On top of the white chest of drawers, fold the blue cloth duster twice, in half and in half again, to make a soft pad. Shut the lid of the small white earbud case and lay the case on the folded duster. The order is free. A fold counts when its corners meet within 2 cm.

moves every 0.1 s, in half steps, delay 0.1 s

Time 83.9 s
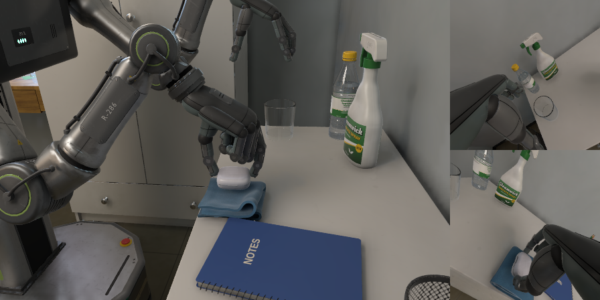C525 R505575394501600500599499486036t518519648i519591649m508554574r488551567l474550560e416576385 L525538475500600500401500515114t518513647i525376648m505376649r485375645l467377622e458551509

R496500502500500502500
R498496502
R498496502
hold
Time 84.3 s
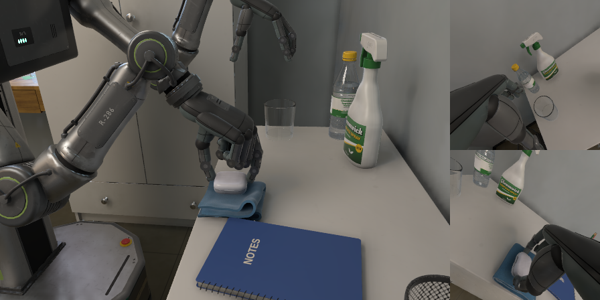C525 R504576394500600500599500486036t518519648i519591649m508554574r488551567l474550560e415577385 L526538475500600500401500515114t518513647i525376648m505376649r485375645l467377622e458551509

hold
hold
R500498502
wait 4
R500502500
R500506498t502522496i501479496
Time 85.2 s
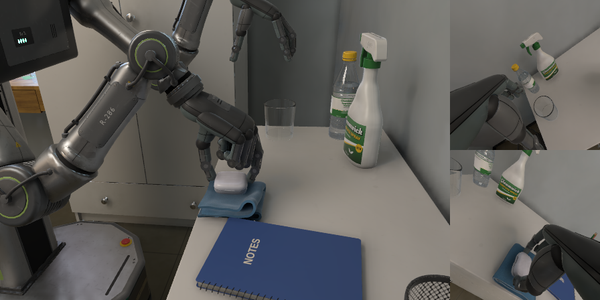C525 R505577394499600500599501486036t518519648i519591649m508554574r488551567l474550560e415576385 L526538475500600500401500515114t518513647i525376648m505376649r485375645l467377622e458551509

R500510498
R500512498
R502512498
R502512498
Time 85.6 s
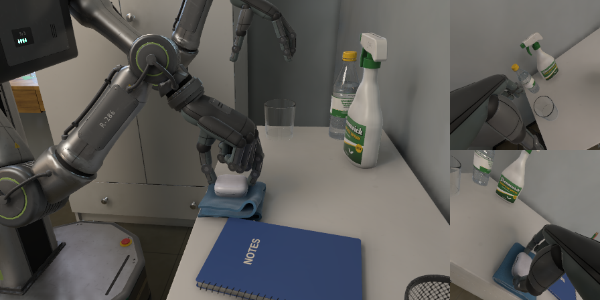C525 R505578393499600500599501486036t518519648i517591649m508554574r488551567l474550560e414577385 L526538475500600500401500515114t518513647i525376648m505376649r485375645l467377622e458551509

R500512498
R500514498
R498494502
Rt500521496
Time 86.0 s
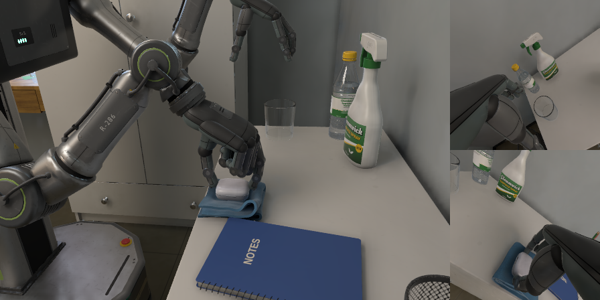C525 R505580393500600500599500486036t519519648i517591649m508554574r488551567l474550560e413577385 L526538476500600500401500515114t518513647i525376648m505376649r485375645l467377622e458551509

hold
hold
hold
hold
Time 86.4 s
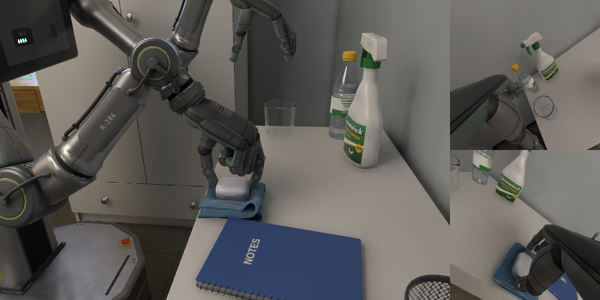C525 R505579393499600500599501486036t518519648i517591649m508554574r488551567l474550560e414577385 L526538475500600500401500515114t518513647i525376648m505376649r485375645l467377622e458551509

Rt500511499i502489499
R498500502t501500500i500499500
Rt500499500i500501500
hold
Rt499500500i500501500
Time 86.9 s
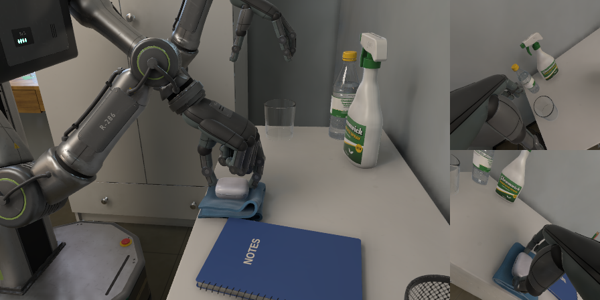C525 R505579393499600500599501486038t519517648i517593649m508554574r488551567l474550560e414577385 L526538475500600500401500515114t518513647i525376648m505376649r485375645l467377622e458551509

Rt500499500
Rt500495500i500504500m500500501r500500501l500500501
Rt500492500i500509500m500499506r500497503l500499502
Rm500499507r500498507l501498506
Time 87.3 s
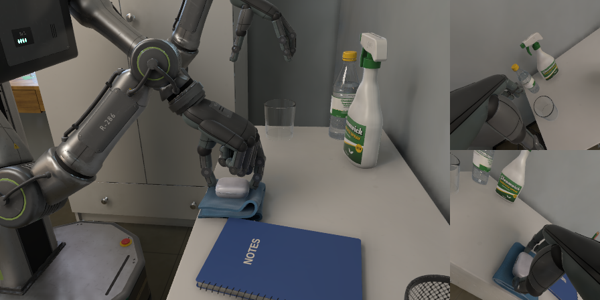C525 R505579393499600500599501486041t518516648i517595649m508554574r488551567l474550561e414577385 L526538475500600500401500515114t518513647i525376648m505376649r485375645l467377622e458551509

Rt500497500i501504500m500500507r500499505l501499504
Rm500500507r500500504l501498506
Rm500499506r500500502l501499505
Rm500499505r500500502l501498503
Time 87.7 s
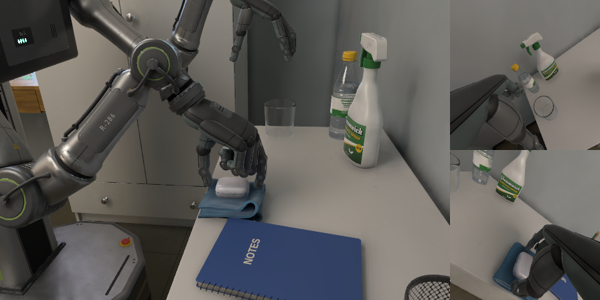C525 R505579393499600500599501486050t518510648i518602649m508553583r488548573l474548566e414577385 L526538475500600500401500515114t518513647i525376648m505376649r485375645l467377622e458551509

Rr500500502l500500502
R498484502r500500502
R498464502r500500503
R494434497
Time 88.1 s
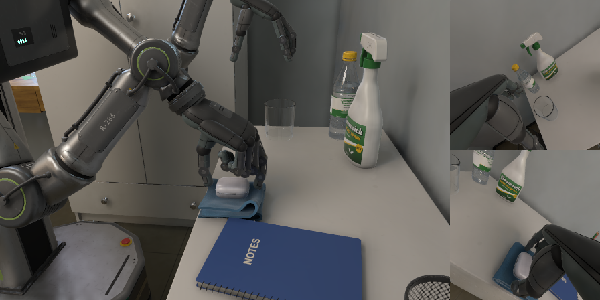C525 R505579393499600500599501486049t518510648i518602649m508552588r488548576l474546570e414577385 L526538475500600500401500515114t518513647i525376648m505376649r485375645l467377622e458551509

R485404487
R474384472
R462374455
R462392455
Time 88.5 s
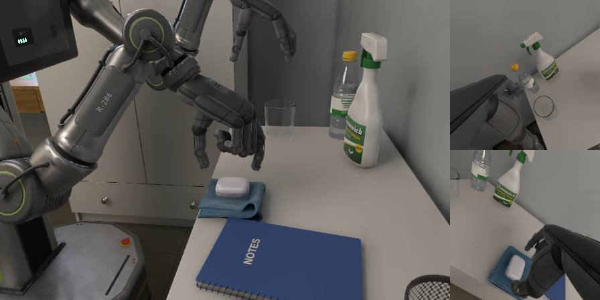C525 R504567391500600500599500486049t518510648i518602649m508552588r488548578l474547571e418571379 L526538476500600500401500515114t518513647i525376648m505376649r485375645l467377622e458551509

R473428470
hold
hold
R498496502
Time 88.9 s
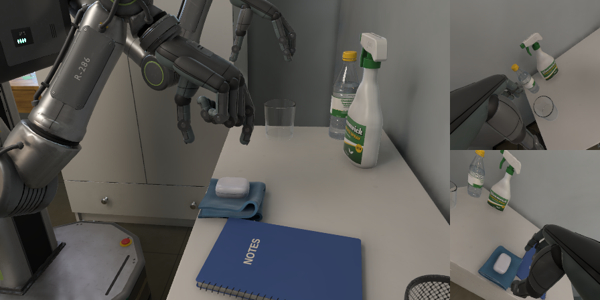C525 R499553385500600500599500486049t518510648i518602649m508552588r488548578l474547571e420561366 L525538475500600500401500515114t518513647i525376648m505376649r485375645l467377622e458551509

hold
hold
hold
hold
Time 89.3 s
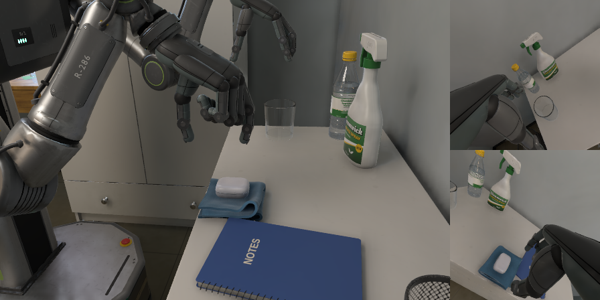C525 R499553385499600500599501486049t518510648i518602649m508552588r488548578l474547571e420561366 L526538475500600500401500515114t518513647i525376648m505376649r485375645l467377622e458551509

hold
hold
hold
hold
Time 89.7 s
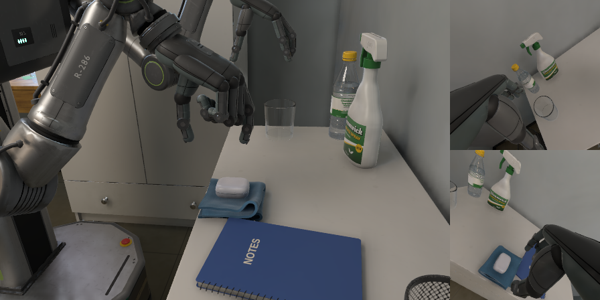C525 R499553385499600500599501486049t518510648i518602649m508552588r488548578l474547571e420561366 L526538475500600500401500515114t518513647i525376648m505376649r485375645l467377622e458551509

done
